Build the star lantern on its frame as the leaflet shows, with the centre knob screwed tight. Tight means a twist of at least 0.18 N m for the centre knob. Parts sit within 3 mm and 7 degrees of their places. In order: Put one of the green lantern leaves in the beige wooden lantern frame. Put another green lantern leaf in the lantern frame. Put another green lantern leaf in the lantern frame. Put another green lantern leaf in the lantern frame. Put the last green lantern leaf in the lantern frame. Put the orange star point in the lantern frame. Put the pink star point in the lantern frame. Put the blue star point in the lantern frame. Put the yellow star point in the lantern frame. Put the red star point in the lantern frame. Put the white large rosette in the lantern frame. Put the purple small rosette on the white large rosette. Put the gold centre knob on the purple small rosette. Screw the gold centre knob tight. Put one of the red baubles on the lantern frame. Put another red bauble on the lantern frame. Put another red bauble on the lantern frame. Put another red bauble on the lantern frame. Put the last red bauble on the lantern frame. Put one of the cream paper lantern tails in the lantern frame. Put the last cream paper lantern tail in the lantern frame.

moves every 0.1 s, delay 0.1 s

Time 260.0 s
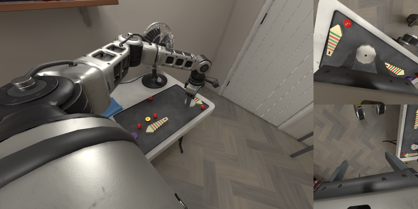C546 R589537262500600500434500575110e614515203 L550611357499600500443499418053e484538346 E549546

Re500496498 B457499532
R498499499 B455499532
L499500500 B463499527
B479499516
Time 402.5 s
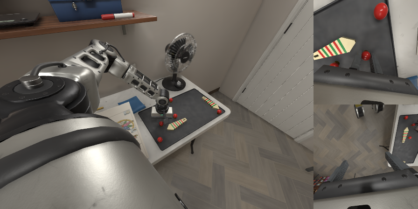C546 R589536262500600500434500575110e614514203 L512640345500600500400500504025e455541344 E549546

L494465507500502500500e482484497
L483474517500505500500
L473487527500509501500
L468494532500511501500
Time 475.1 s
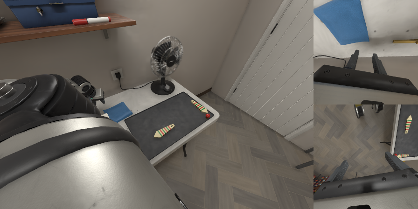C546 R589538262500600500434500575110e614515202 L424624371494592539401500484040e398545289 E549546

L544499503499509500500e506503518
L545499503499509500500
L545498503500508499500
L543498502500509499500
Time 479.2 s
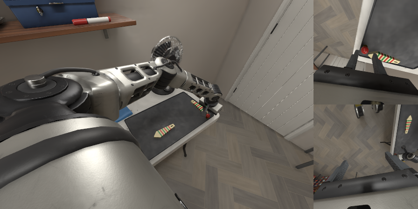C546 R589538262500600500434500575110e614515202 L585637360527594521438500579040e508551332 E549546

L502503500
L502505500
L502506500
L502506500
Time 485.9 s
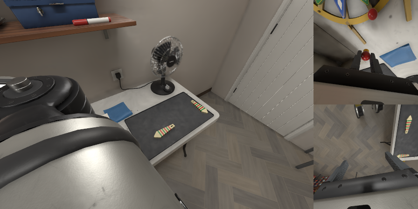C546 R589538262500600500434500575110e614515202 L399625327533594489533500594025e395534275 E549546

L470506458500509500500e499495480
L471508457500509500500e500493484
L473509459500507501500e500498485
L475514460500505501500e500503486
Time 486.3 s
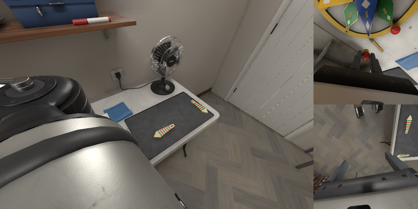C546 R589538262500600500434500575110e614515203 L385629306531594485545500589025e395532267 E549546

L478520463e501506492
L485522472500501500500e500510498
L492520482e500511500
L497512492
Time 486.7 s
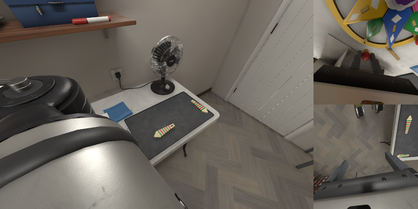C546 R589538262500600500434500575110e614515203 L379638296531594484547500588025e395535264 E549546

hold
hold
L500500500
L500501500
L499504500
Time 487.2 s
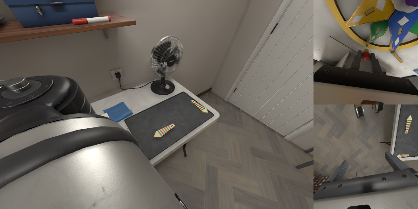C546 R589538262500600500434500575110e614515203 L379638296531594484547500588025e395536265 E549546

L499508500
L499510500
L499509501
hold
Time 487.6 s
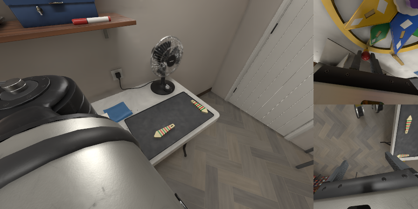C546 R589538262500600500434500575110e614515203 L378642296531594484547500588025e396540265 E549546

hold
L500500500
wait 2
L500501500
L501502500
L501503500
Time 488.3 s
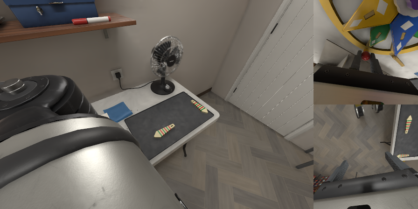C546 R589538262500600500434500575110e614515203 L378642296531594484547500588025e396540266 E549546

L500503499
L500502499
L500503500
L500503500
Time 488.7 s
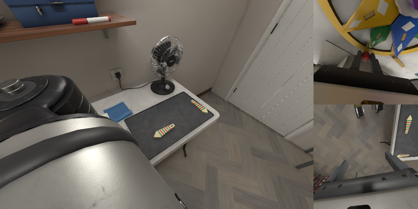C546 R589538262500600500434500575110e614515203 L378643296530594484547500588025e396541266 E549546

L500503500
L500503500
L500503500
L500504500
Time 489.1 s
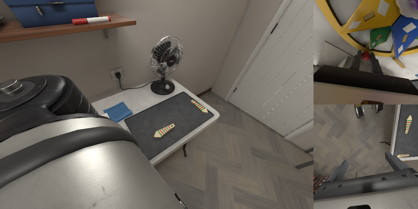C546 R589538262500600500434500575110e614515203 L378644296531594484547500588025e396542266 E549546

L500500500
hold
hold
hold
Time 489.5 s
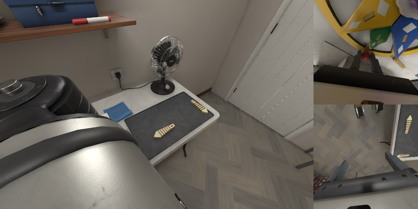C546 R589538262500600500434500575110e614515203 L378644296531594484547500588025e396542266 E549546

hold
hold
hold
L500500499
hold
L500499499
hold
L500500500
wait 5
L500500500500500500515
hold
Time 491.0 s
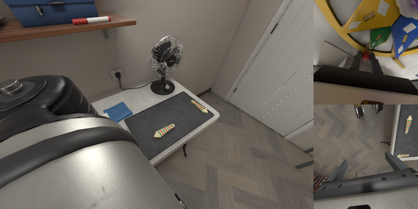C546 R589538262500600500434500575110e614515203 L378644295531594484547500588041e396542266 E549546

hold
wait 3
L499498500
L500494500
L500488500
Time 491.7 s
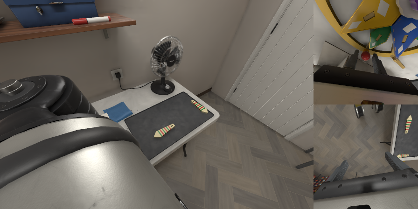C546 R589538262500600500434500575110e614515203 L378644295531594484547500588040e396541265 E549546

L500481500
L500478499e498479499
L501482499e499479501
L501488500
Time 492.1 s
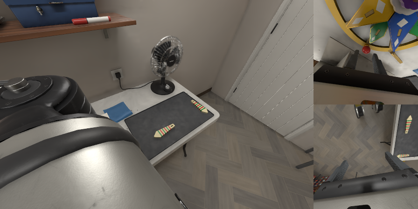C546 R589537262500600500434500575110e614515203 L378635295530594484547500588040e395532265 E549546

L500494500
L500498500
hold
hold
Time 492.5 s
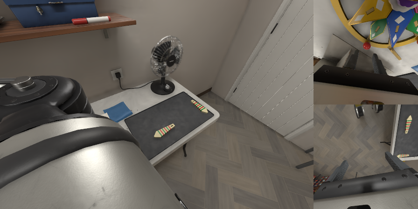C546 R589537262500600500434500575110e614515203 L378633295531594484547500588040e395531264 E549546

L504497508500500500505
L508494517
L513490527
L517488534499500500497
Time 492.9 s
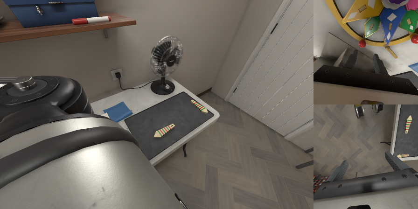C546 R589537262500600500434500575110e614515203 L382630302530594484547500588045e395529268 E549546

L520488538
L522490540500500500500e501492526
L525494539
L528497536501502500500
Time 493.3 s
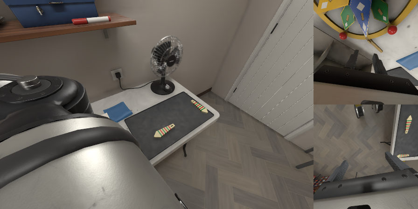C546 R589538262500600500434500575110e614515203 L393626321530594484547500588042e395527278 E549546

L528499535501506501500
L526499534502509502500
L526500533503512502500
L526500531503514502500
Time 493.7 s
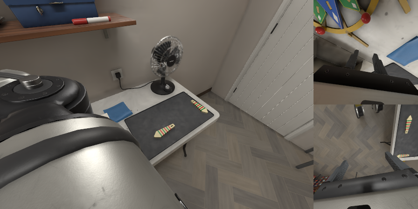C546 R589538262500600500434500575110e614515203 L403626334526595483558499582042e397527289 E549546

L524499528502516502500
L521499524502516502500
L521499521502516502500
L521499519502516502500
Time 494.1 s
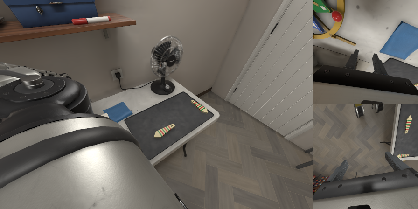C546 R589538262500600500434500575110e614515203 L415626346517596480578499563042e401528300 E549546

L521499517502516502500
L521498515502516502500
L523499513501515501500
L525500511501515501500
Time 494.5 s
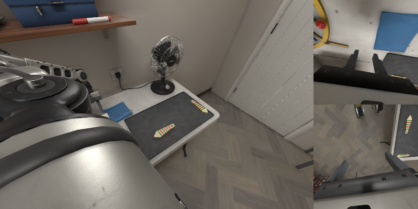C546 R589538262500600500434500575110e614515203 L424625352510597479590500543042e404528307 E549546

L529500509502516500500
L532500507502516500500
L535500507502516500500
L537501507502516501500
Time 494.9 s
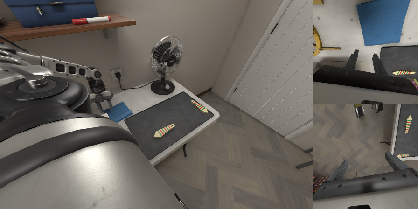C546 R589538262500600500434500575110e614515203 L439625356505598480598499519042e408529314 E549546

L538501507503516501500
L538501506503516500500
L540502505503516500500
L541502504503516500500
